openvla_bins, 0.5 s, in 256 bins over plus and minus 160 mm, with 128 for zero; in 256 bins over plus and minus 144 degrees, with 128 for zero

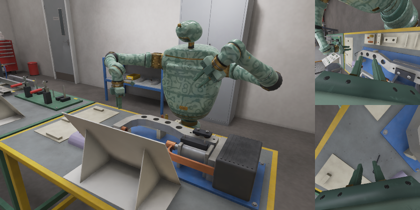R -229 4 1199, -1 93 36, 43 33 -84, 30. L 190 -107 938, -52 50 69, 52 83 -22, 28. Base. Camera 545, 2 -93 -36

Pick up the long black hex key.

123 155 126 128 147 135 69 126 116 133 129 127 128 65 128 128 128
